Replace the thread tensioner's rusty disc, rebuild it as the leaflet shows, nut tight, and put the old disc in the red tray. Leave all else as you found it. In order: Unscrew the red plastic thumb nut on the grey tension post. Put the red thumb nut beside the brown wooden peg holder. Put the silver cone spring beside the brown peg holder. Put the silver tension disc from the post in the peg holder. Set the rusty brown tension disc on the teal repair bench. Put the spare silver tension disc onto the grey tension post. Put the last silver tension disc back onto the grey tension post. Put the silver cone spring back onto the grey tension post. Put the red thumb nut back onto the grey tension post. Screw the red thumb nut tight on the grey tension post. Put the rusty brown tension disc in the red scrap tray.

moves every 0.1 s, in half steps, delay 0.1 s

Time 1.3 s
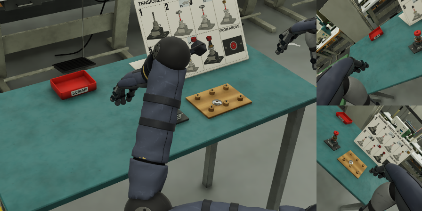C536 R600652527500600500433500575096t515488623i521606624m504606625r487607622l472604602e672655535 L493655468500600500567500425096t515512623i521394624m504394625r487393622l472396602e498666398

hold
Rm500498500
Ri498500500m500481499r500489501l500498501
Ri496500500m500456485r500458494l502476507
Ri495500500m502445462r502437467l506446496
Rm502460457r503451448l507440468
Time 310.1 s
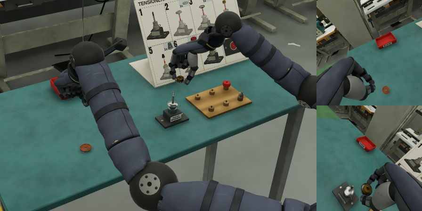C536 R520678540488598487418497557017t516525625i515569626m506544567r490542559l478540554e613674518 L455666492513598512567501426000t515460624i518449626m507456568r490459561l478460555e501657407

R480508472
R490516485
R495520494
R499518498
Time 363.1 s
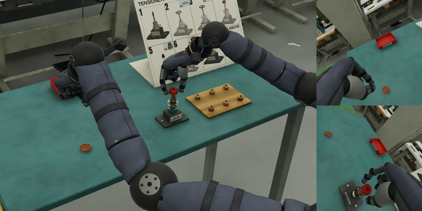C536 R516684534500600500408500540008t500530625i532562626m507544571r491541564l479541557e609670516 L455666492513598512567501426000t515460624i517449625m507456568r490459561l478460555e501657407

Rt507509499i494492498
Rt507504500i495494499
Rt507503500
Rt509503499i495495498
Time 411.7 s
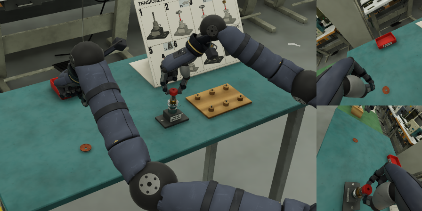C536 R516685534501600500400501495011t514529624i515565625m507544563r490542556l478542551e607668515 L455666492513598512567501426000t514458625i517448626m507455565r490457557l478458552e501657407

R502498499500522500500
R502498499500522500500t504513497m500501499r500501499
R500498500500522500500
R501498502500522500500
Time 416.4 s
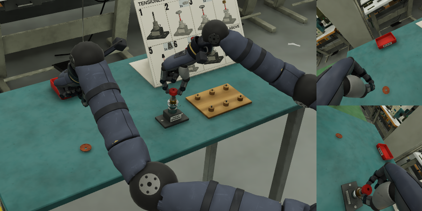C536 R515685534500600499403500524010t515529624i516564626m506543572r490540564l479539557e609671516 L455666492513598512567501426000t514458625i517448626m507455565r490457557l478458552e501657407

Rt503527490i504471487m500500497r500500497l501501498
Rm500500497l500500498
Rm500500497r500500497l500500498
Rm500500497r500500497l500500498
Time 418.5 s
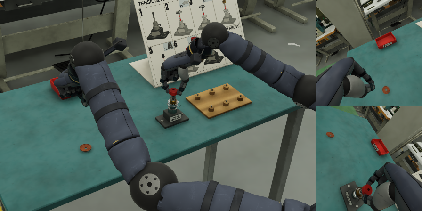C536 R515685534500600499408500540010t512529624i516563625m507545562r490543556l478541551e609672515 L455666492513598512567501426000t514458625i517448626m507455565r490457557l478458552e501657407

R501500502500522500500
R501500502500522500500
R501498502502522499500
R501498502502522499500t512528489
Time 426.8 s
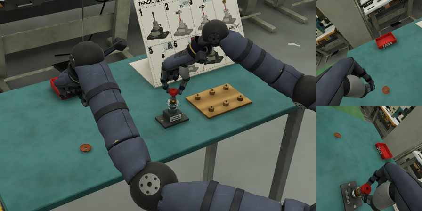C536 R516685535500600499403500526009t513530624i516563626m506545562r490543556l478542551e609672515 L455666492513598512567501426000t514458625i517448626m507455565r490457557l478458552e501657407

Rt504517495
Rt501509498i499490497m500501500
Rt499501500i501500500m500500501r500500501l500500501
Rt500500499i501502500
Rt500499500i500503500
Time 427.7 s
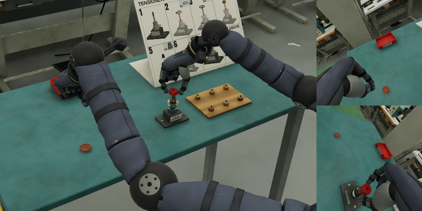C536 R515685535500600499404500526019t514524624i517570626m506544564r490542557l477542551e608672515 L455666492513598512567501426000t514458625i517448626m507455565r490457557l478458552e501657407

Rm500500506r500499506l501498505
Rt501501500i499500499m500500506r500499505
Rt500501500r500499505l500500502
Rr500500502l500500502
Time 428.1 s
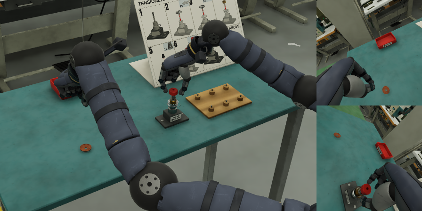C536 R515685535500600499404500526019t515523624i516570625m506544572r490540564l478539557e608672515 L455666492513598512567501426000t514458625i517448626m507455565r490457557l478458552e501657407

Rm500500501r500500502
Rl501499502
Rm500500501l501500501
R502498499l501500501
R500498497l500500501
R499498496
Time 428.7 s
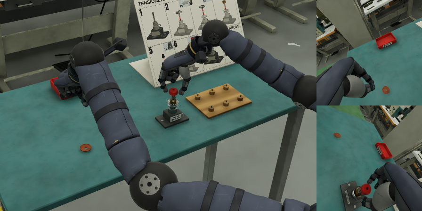C536 R516685535500600499404500526019t515523624i515571625m506544574r490540566l479539559e609672515 L455666492513598512567501426000t514458625i517448626m507455565r490457557l478458552e501657407

R501498494
hold
hold
Lt501495498i501505498m500500501r500500501l500501501
Lm500501502r500501502
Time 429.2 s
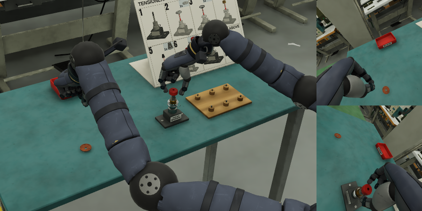C536 R516684534500600499404500526019t515523624i515571625m506544574r490540566l479539560e608672515 L455666492513598512567501426000t514458625i517448626m507455565r490457557l478458552e501657407

Lm500501502r500501502l501501502
Rt500504500i500496500 Lt501495498m500501502
Li501505499r500500501
Rt500504500i500496500 Lm500500501
Rt500504500i500496500 Lt501496499
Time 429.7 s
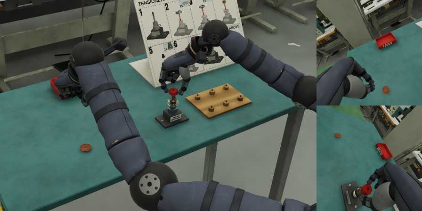C536 R516684534500600499404500526015t515526624i515568625m506544574r490540566l479539560e608672515 L455666492513598512567501426000t514458624i517447626m507457567r490458560l479460554e501657407

Rt500504500i500496500 Li501505498
Rt500501500i500499500 Lt501496498
Rt501507498i501493498m500500499r500500499l500500499 Li501503499
Rt501515495i502486495m500500497r500500497l501500497 Lt501498499i500498500m500500502r500501502l500501502
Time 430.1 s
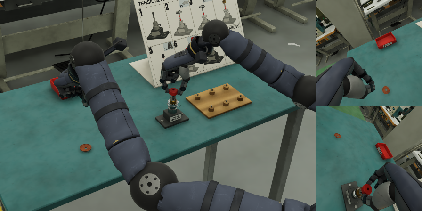C536 R516684534500600499404500526012t515528625i515566626m506544574r490540566l479539560e608672515 L455666492513598512567501426000t514460625i517450625m507456568r490458560l479460554e501657407

Rt502519494i503481494 Lt501496499i500499500m500500503r500501503l500501503
Rm500500497r500500497l501501497 Lm500500503
Rt502519494m500500497r500500497l501500497
Rm500500497l500500498 Li500499500r500500501
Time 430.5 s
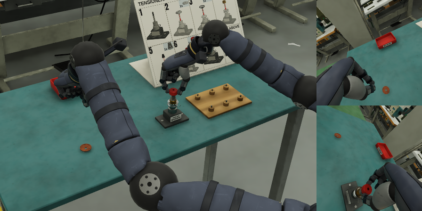C536 R516684534500600499404500526010t515529624i516564625m507544571r490540563l479539557e608672515 L455666492513598512567501426000t514461624i518450625m507456570r490459563l479461557e501657407

Rm500500497r500500497l500500498 Lt500496499m500500501
hold
Ri502482494m500500497r500500497l500501498
Lt501497498i500498500r500500501l500500501
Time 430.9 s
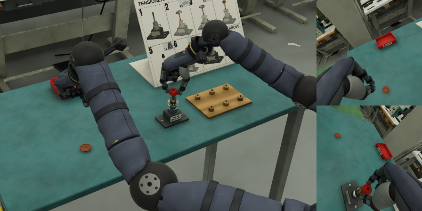C536 R516684534500600499404500526010t515529624i516564625m507544567r491540559l479540554e608672515 L455666492513598512567501426000t514461625i518450625m507456572r490459563l479461557e501657407

Rm500500497r499501498l500501498
Lt500496498i500499500
Lt500494498i500500499m500500499r500500499l501500499
R500498500500502500500m500501498r500501499l500501499 Lm500500498r500500498l501499498
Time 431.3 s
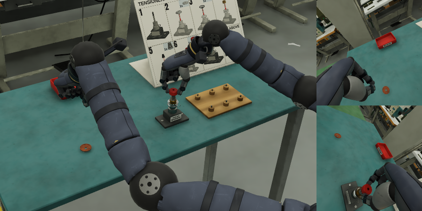C536 R516684534500600499404500526010t515529624i516564625m507544564r490541557l478541552e608672515 L455666492513598512567501426000t514462624i518450625m507456572r490459564l478461558e501657407

R500498500500508500500 Lm500500497r500500497
R500498500500512500500 Ll500500498
R500498500500512500500t503519494r500502499 Lt501495499l500500499
R500498500500510500500 Lr500499499l500500499
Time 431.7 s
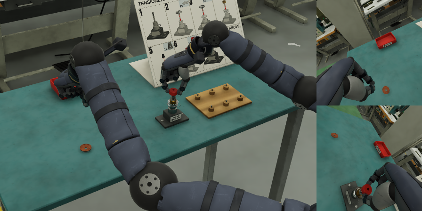C536 R516684534500600499405500532011t514529624i516564625m507545562r490542556l478542551e608672515 L455666492513598512567501426000t514461624i518451625m507456569r490459561l479460556e501657407

R500498500500510500500
R500498500500512500500 Li500499500
R500498500500512500500 Lt500496498
R502498499500510500500
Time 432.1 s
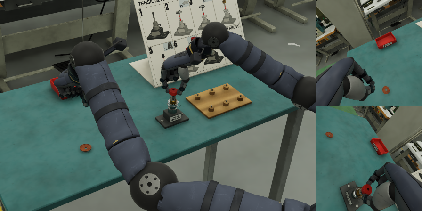C536 R516684534500600499408500540011t513529624i516564625m507545562r490543556l478542551e608673515 L455666492513598512567501426000t514461624i518451625m507456569r490459561l479460555e501657407

R502498499500508500500
R500498500500506500500t507519494
R500498497
R500498497500504500500
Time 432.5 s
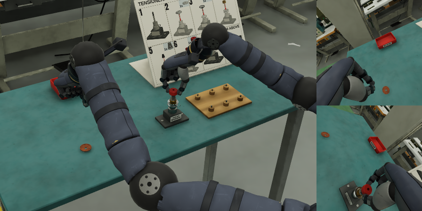C536 R516684534500600499410500544011t513529624i516564625m507545562r490543556l478542551e608673514 L455666492513598512567501426000t514462623i518451625m507456569r490459561l479460555e501657407

R500498500500504500500
R502498499500504500500
R500498497500504500500
R500498500500504500500
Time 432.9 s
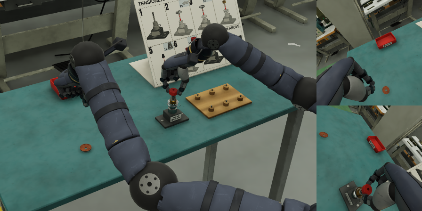C536 R516684534499600499412500547011t513529624i516564625m507545562r490543556l478542551e608673514 L455666492513598512567501426000t514462623i518451625m507456569r490459561l479460555e501657407

R500498500500504500500
R502498499502506499500t508520494i502483494 Lm500500499
Li501498500
R500498500500504500500
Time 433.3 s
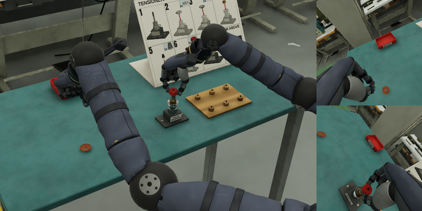C536 R516684534500600499413500549010t513530624i516564625m507545562r490543556l478542551e608673514 L455666492513598512567501426000t514462623i518451625m507456568r490459561l479460555e501657407

R500498500500504500500 Li500498500
R500498500500506500500 Li500498500
Li500498500
R502498499500504500500t509520493 Li500498500
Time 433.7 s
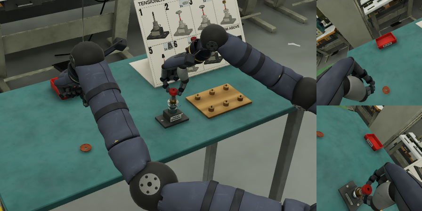C536 R516684534500600499415500552011t513529624i516564625m507545562r490543556l478542551e607673514 L455666492513598512567501426000t514461623i519451625m507456568r490459561l479460555e501657407

R502498499500504500500 Li500498500
R500498500500506500500 Li500498500
R502498499500500500500 Li500498500
Li500498500
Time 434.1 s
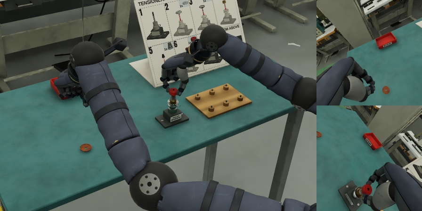C536 R516684534500600499416500554010t513529624i516564625m507545562r490543556l478542551e607673514 L455666492513598512567501426000t514461623i519451625m507456568r490459561l479460555e501657407

Rt510519494i501483494 Li500498500
Li500498500
Li500498500
Rt509516496i502486496 Li500498500
Rt504506499i501495499 Li500498500
Rt500499500i500501500 Li500498500
Rt500498500i500502500 Li500498500
Rt500497500i500503500 Li500498500
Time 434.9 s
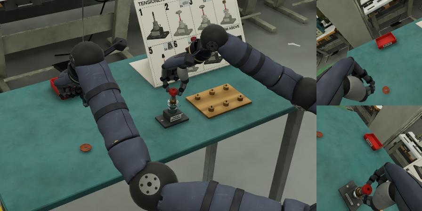C536 R516684534500600499415500553013t513528624i516566625m507545562r490543556l478542551e607673514 L455666492513598512567501426000t514461623i519451625m507456568r490459561l479460555e501657407

R500500500t500496500i500503500 Li500498500
Rt501489500i500510500m500499505r500499502l500499501 Li500498500
Ri500508500m500499506r500498506l500498505 Li500498500
Rt502493500m500500507r500498504l500499504 Li500498500
Ri499502500m500500506r500497504l501499506 Li500498500
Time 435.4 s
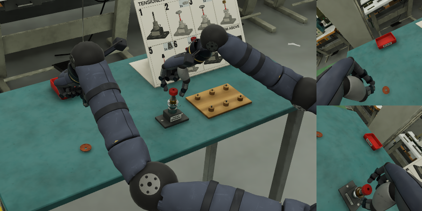C536 R516684534500600499415500553026t514519624i516575625m507544566r490542558l478541552e607673514 L455666492513598512567501426000t514461623i519451625m507456568r490459561l479460555e501657407

Rm500500505r500499505l501499504 Li500498500
Rm500499504l501499504 Li500498500
Rr500501503 Li500498500
Li500498500
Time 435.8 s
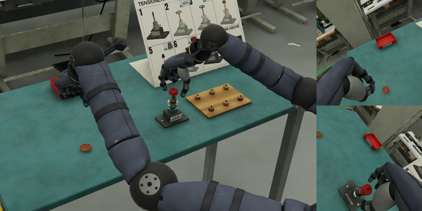C536 R516684534500600499415500553029t515516624i515577625m507544573r490540564l479539559e607673514 L455666492513598512567501426000t514461623i519451625m507456568r490459561l479460555e501657407

Rr500500501 Li500498500
Li500498500
Li500498500
hold
Lt500501500i500492502m500500501
Lt500518503i498474504m500500502r500500501
Lt499535503i498458502m500500504r500500502l500500501
Lt501544500i498452497m500500505r500502503l500501502
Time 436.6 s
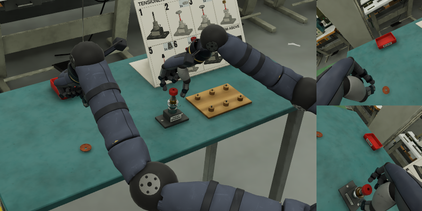C536 R516684534500600499415500553029t515516624i515577625m507543574r490540566l479539560e607673514 L455666492513598512567501426001t514466624i519443627m507456569r490459561l479460555e501657407

Lt501537495m500500504r500502504l500501504
Lt501521495i499479494r500501503
Li499490497
Lt500502500i499494498
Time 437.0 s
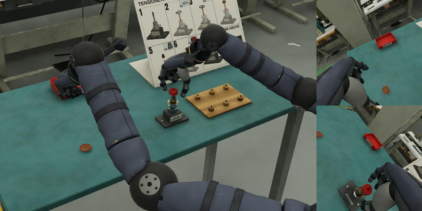C536 R516684534500600499415500553029t515516624i515577625m507543574r490540566l479539560e607673514 L455666492513598512567501426069t515512623i516399625m507457574r490461565l478461559e501657407

hold
Li499500500
Lt501490502i500504501
R500494500 L500502500t501483502i500512503
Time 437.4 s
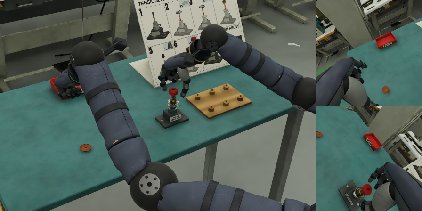C536 R516684534500600499415500553029t515516624i515577625m507543574r490540566l479539560e607673514 L455666492513598512567501426074t514514622i515393623m507457574r490460566l478461559e501657407

R500488500 L500504500500502500500t500484499i500512502
R500478500 L500506500498504501500t500487493i500515496
R500468500 L500508503498504501500t500488486i499511493
R507456499 L501512504500504503500t501490485i500512484
